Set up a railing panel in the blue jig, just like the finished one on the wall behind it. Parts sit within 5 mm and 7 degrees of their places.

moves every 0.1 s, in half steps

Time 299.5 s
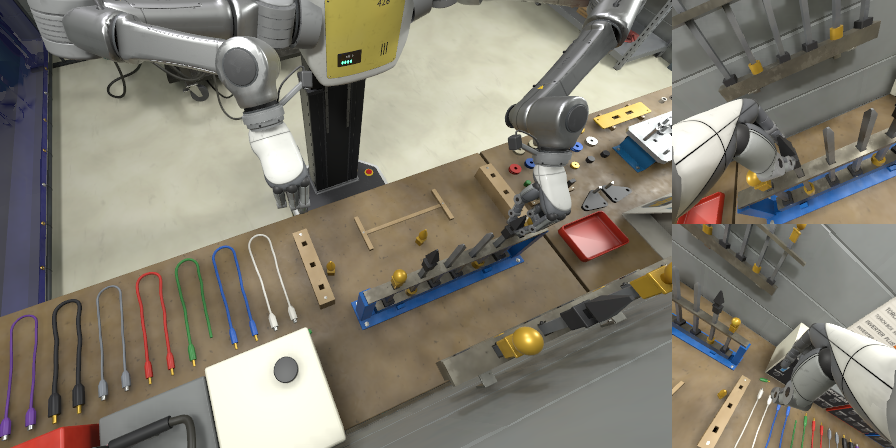C562 R484636336500600500537500407020t514525634i516577635m507547580r489543571e390587394 L602667337476596487460502592003t516464634i518440635m507452568r489453560e650599442

Lt500488497
Lt500488497
Lt500492498i501507498
Lt500498499i500502499
Lt500501500i500499500
hold
Lt500501500i500499500
Lt500501500i500499500
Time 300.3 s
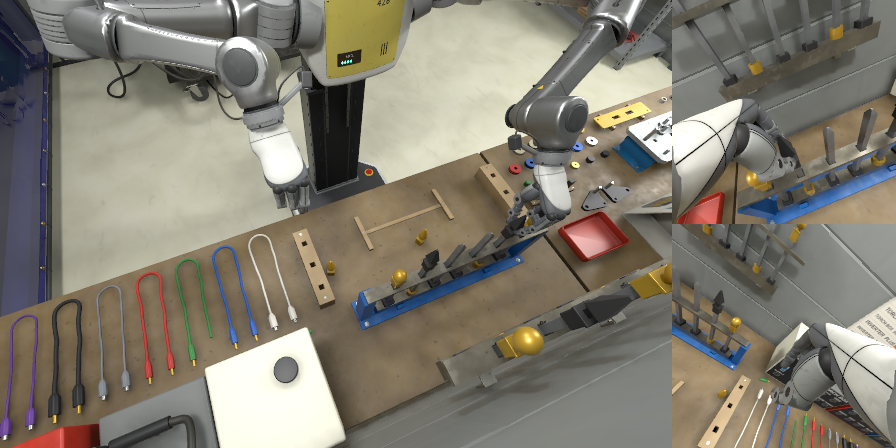C562 R483636336500600500537500407020t514525634i516577635m507547580r489543571e390587394 L602667337476596487460502592005t516466634i518439635m507452568r489453560e650599442

Lt499504500i499496500
Lt499508500i499488500m500501505r500502504
Lt498513500i498482500r500503507
Lt499508500i499488500m500501508r500503507
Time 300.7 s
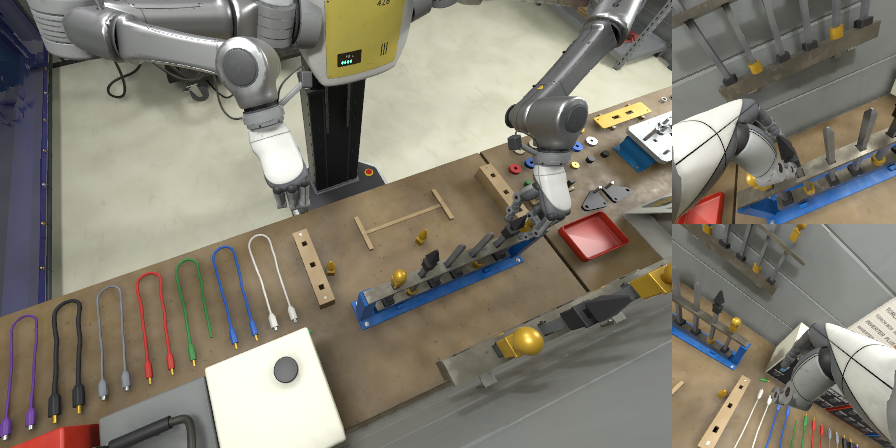C562 R484636336500600500537500407020t514525634i516577635m507547580r489543571e390587394 L602667337476596487460502592022t514476634i516424635m507453572r489456565e650599442

Lt500503500i500496500r500501506
Lt500498500i500501500m499500506r500500504
Lt500497500r500500503
hold
Lm500500502
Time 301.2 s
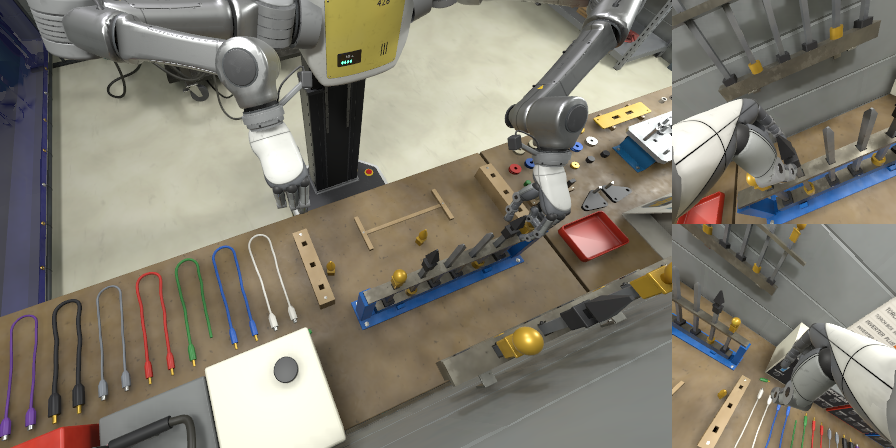C562 R483636336500600500537500407020t514525634i516577635m507547580r489543571e390587394 L602667337476596487460502592021t514475634i516423635m507453580r489457571e650599442

hold
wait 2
L503492504
L507474507
L512454508
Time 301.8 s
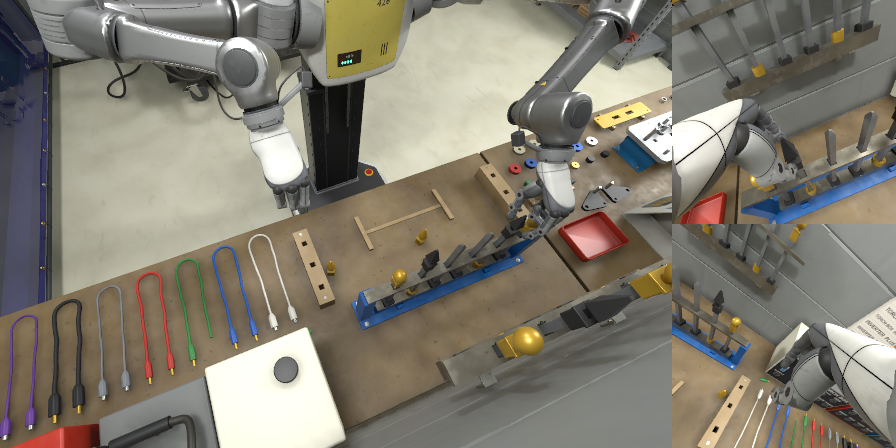C562 R484636336500600500537500407020t514525634i516577635m507547580r489543571e390587394 L603664338476596487460502592021t514475634i516423635m507453580r489457571e650598443

L516432511
L517422515
L514426520
L503442528t500503500i500497500e498460523
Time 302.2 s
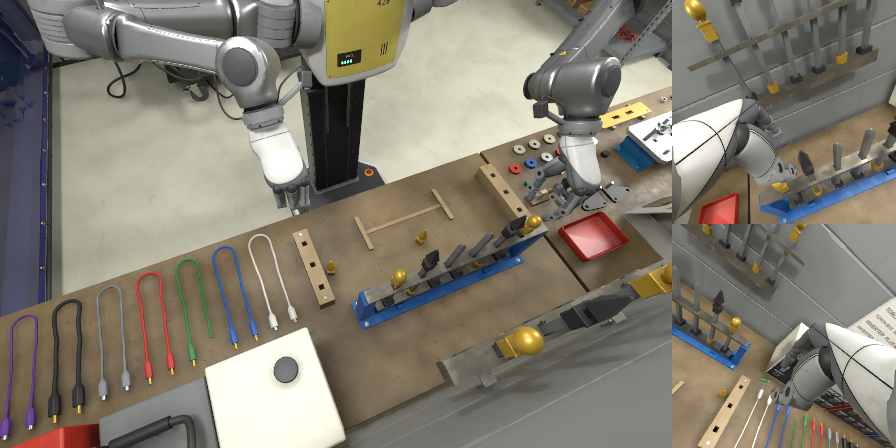C562 R483636336500600500537500407020t514525634i516577635m507547580r489543571e390587395 L606649341476596487460502592021t514475634i516423635m507453580r489457571e651590449

L485462543502502500500
L469486556502504500500
L452516565502506498500
L442542565504508497500
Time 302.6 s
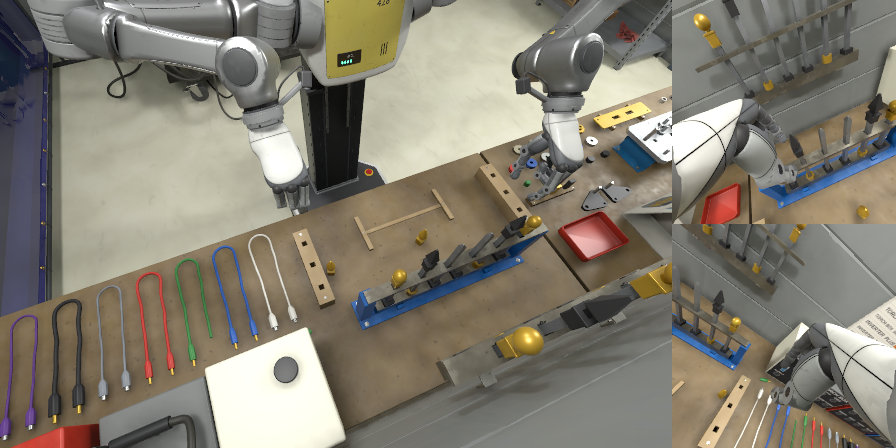C562 R483636336500600500537500407020t514525634i516577635m507547580r489543571e390587394 L598648353477597488463502593025t514478634i516420635m507453580r489457571e653586455

L440564551504510497500
L441580537504510497500e499538470
L447588523504508497500e495550458
L452592514502506498500e492562453
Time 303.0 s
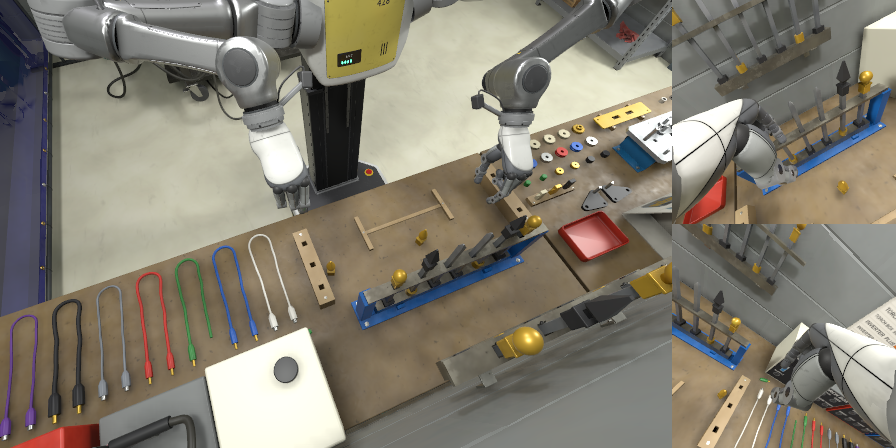C562 R484636336500600500537500407020t514525634i516577635m507547580r489543571e390587394 L586666360479597492469501595025t514478634i516420635m507453580r489457571e653594449

L457596509502506500500e490564455
L461598507
L462596505500504500500
L464594504
